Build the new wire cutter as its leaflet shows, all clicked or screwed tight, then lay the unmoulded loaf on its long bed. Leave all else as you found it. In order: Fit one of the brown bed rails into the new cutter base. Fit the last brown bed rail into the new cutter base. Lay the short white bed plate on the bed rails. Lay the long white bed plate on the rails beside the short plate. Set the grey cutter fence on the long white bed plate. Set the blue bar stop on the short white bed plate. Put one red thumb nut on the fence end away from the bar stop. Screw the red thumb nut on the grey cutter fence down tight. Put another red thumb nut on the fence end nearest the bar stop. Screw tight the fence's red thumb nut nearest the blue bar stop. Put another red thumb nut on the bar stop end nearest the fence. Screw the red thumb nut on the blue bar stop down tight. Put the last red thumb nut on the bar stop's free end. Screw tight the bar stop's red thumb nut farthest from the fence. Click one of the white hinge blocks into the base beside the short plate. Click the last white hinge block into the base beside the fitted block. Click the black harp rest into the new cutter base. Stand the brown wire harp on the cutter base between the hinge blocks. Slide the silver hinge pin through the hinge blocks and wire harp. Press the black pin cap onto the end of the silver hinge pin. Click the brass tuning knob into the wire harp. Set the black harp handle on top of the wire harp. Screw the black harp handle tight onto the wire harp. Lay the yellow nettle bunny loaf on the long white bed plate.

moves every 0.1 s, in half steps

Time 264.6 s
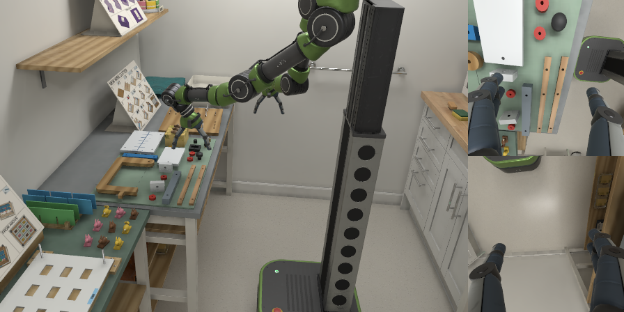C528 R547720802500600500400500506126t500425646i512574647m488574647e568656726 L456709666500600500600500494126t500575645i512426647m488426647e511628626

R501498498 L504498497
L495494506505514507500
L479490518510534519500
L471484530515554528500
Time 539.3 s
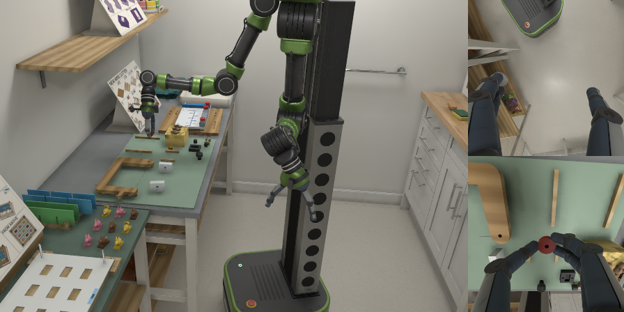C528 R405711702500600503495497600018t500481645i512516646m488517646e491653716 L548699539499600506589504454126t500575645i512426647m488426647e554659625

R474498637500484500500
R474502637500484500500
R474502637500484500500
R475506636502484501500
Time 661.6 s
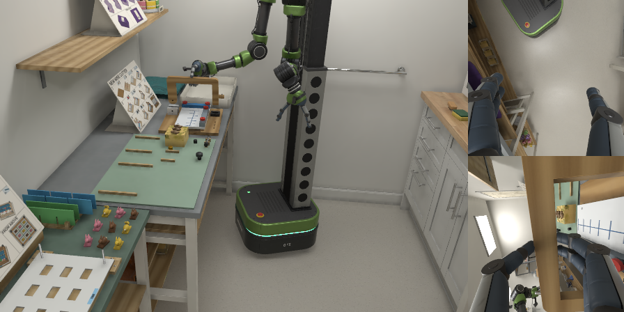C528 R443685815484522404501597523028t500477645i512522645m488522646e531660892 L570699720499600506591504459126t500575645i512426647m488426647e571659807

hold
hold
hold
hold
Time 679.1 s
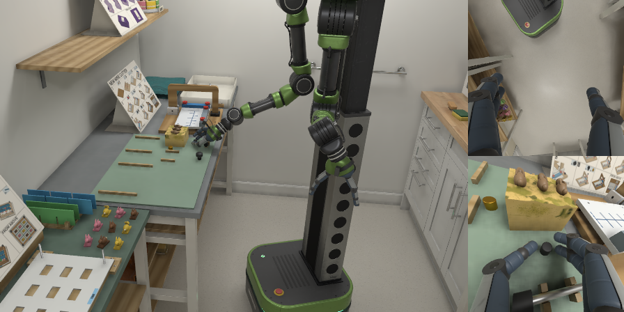C528 R454734734422550537522466591024t500479645i512520646m488520647e577658737 L586699560499600506591504459126t500575645i512426647m488426647e587659647

Rt500504500i500496500
Rt500504500i500496500m500495500
Rt500503500i500496500m500495500
Ri500496500
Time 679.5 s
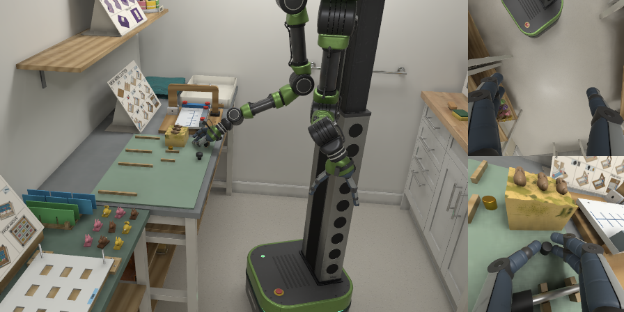C528 R455734734422550537522465591014t500485645i512515646m488515647e577658737 L586699560499600506591504459126t500575645i512426647m488426647e587659647

Rt500504499i500497499m500496499
Rt500513494i500491496m500489495
Rt500521489i500485493m500482492
Rt500519490
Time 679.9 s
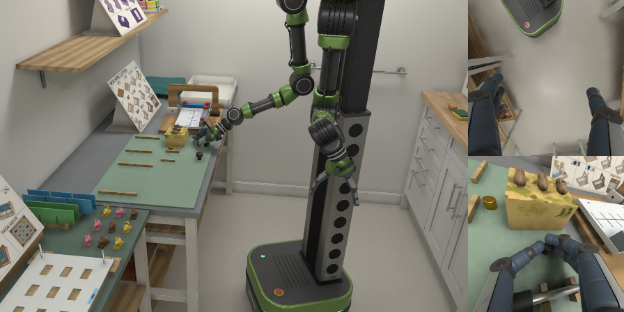C528 R455734734422550537522465591002t500491642i512504642m488517647e577658737 L586699560499600506591504459126t500575645i512426647m488426647e587659647

Rt500516492i500491496m500478490
Rt500512495i500496499m500475489
Rt500511496i500498500
Rt500510496
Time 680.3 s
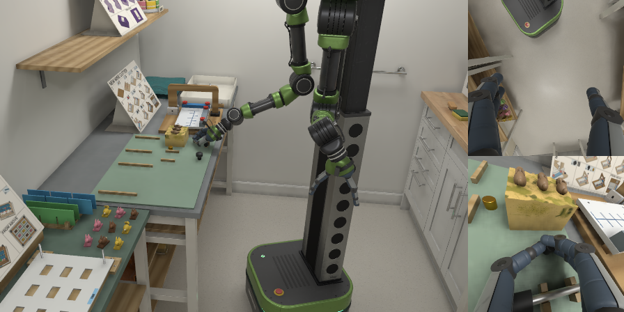C528 R455734734422550537522465591000t500492642i512501641m488517647e577658737 L586699560499600506591504459126t500575645i512426647m488426647e587659647

Rt500509496i500499500m500479491
R502494501t500507498i500502501m500482493 L488504494500506500500t500492500i500509500m500509500
R502484501t500505498i500503501m500483493 L464510483499518502500t500488500i500512500m500512500
R500468500t500504499i500504502m500484494 L432518471499534502500t500489500i500511500m500511500
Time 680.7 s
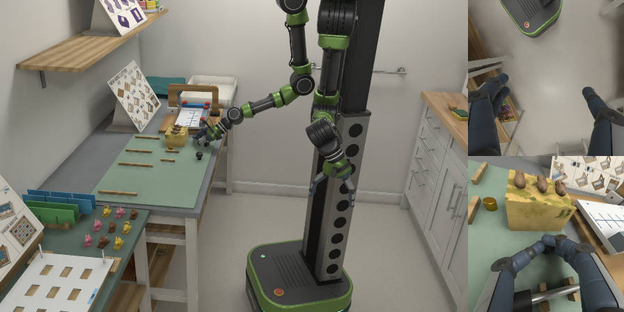C528 R455733734422550537522465591002t500490643i512502642m488517647e577658737 L583700558499600506589504454113t500566646i512436647m488436647e588659646

R498450499t500504499i500504502m500486495 L399526461500548504500t500489500i500511500m500511500
R488430492497498501500t500504499m500484494 L372532461499558506500t500489500i500511500m500511500
R474408484490498497500t500506498i500501500 L356534466499562506500t500489500i500511500m500511500
R449398472477502492500t500505498i500501500m500487495 L345534478499564506500t500489500i500511500m500511500
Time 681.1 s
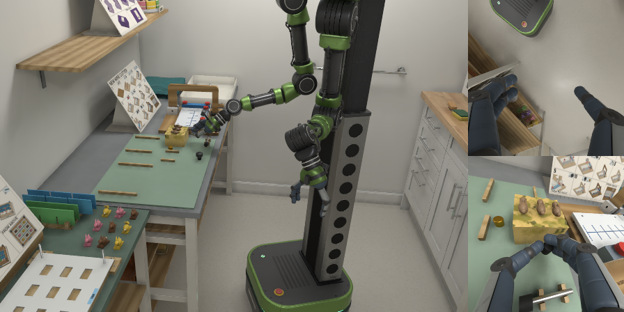C528 R452721732422552535521468593005t500488644i512505643m488515647e580658737 L562705552499600506569505428088t500553646i512449647m488449647e589660639

R425400459460510486500t500505499i500501501m500488496 L338532490501564507500t500489500i500511500m500511500
R405416444446516479500t500504499i500502501m500489496 L337530506500564509500t500489500i500511500m500511500
R395438434436518471500t500504499 L337528519500562509500t500489500i500511500m500511500
R390456425432518467500t500503499i500502501m500490497 L338526533500560509500t500489500i500512500m500512500
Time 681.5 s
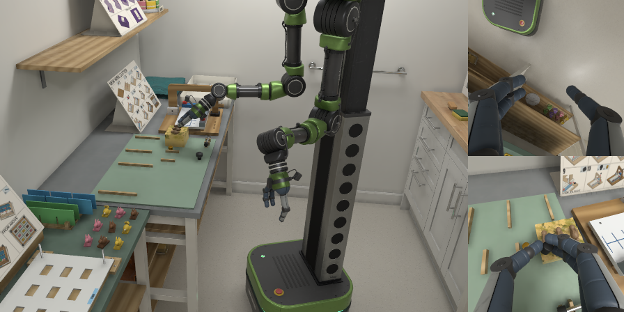C528 R436708723432570523527495596007t500487645i512507644m488515647e567660736 L534711553498600507538507408061t500540646i512461647m488461647e586660631

R389464418431518464500t500502499i500503501m500492497 L341524546500560509500t500488500i500512500m500512500
R392462413430516461500t500502499i500503501m500493497 L346522558500558509500t500488500i500512500m500512500
R397454408431514460500t500502499i500503501m500494498 L352522568502556510500t500495499i500504499m500504499
R399444407431512460500t500504499i500501501m500493498 L357520579503556508500t500483495i500514497m500514497
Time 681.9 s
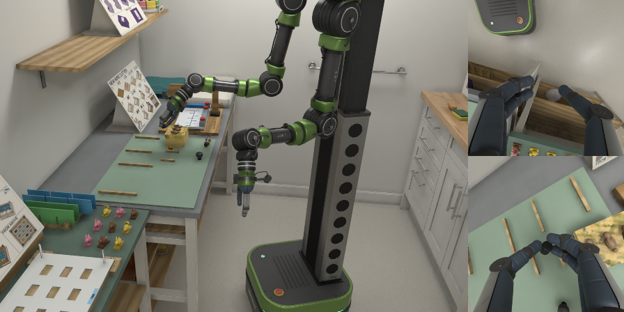C528 R418702708451587496538526589009t500486645i512510645m488514647e542659733 L508715563497600508505509401038t500528645i512473647m488473647e581660626

R404432407434510459500t500507498i500498500m500491497 L364518589503554508500t500495499i500504499m500504499
R410422413437510461500t500508497i500497499 L370516599503554508500t500484495i500513497m500513497
R420414420441508462500t500507498 L377516607503552508500t500505502i500497501m500497501
R434418432450506467500t500504498i500500499m500492497 L384514615503552508500
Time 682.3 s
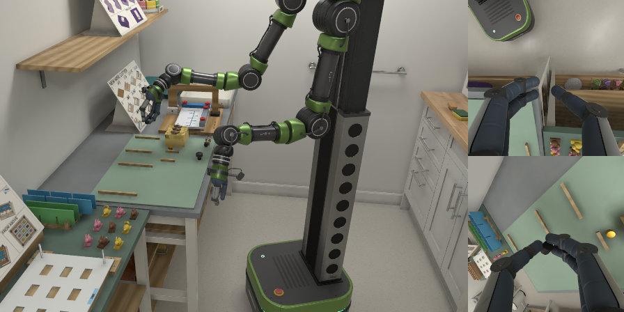C528 R403690692470589466551545573007t500487645i512508645m488515647e517652732 L486718580497599511474509404022t500519643i512480645m488480645e574660624

R449428446460504473500t500503499i500502500m500493497 L391514624503550508500i500494502m500494502
R467446465472502481500t500502499i500503501m500494498 L401512631504550509500
R483468480t500503499i500502501m500493498 L408510637504548509500
Rt500506498i500499500m500491497 L418510645505548507500
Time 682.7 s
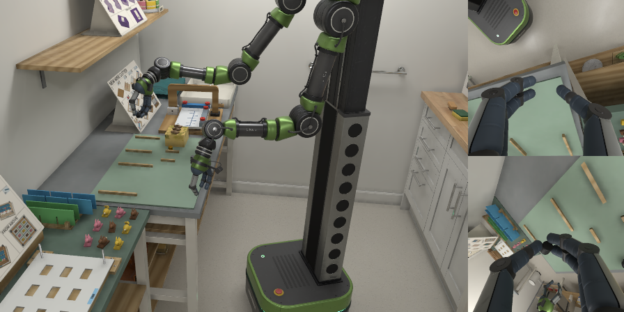C528 R397682686479585452557550565009t500486645i512510645m488514647e506646731 L469720602496599513448509415032t500525645i512476647m488476647e567659624

Rt500507497i500497499m500490496 L425508648505546507500
Rt500507498 L434508653505546507500
Rt500506498i500499500m500491497 L442506655505544507500
Rt500505498 L454506659505544507500
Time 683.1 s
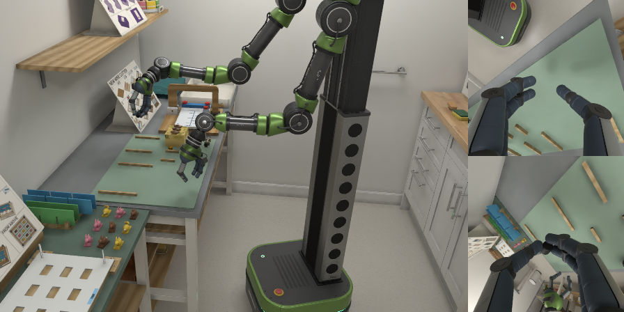C528 R397682686479585452557551564007t500487645i512508645m488514647e505645731 L458722628497599516427509432032t500525645i512476647m488476647e560658628

Rt500504499i500501501m500492498 L462504660505544507500
Rt500503499i500502500m500493497 L473504661506544505500
Rt500502499i500502500 L481504663506542505500
Ri500502501m500494498 L491504664506542505500
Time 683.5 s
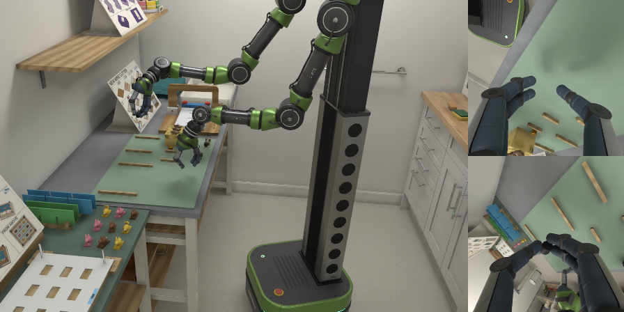C528 R397682686479585452557551564009t500486645i512509645m488514647e505645731 L454723655499598519412508453032t500525645i512476647m488476647e555656633

Rt500503499 L499502666506540505500
Rt500506498i500499500m500492497 L509500665506540505500
Rt500508498i500497499m500490497 L516498664506540505500
Rt500507498m500491497 L526500662506540505500
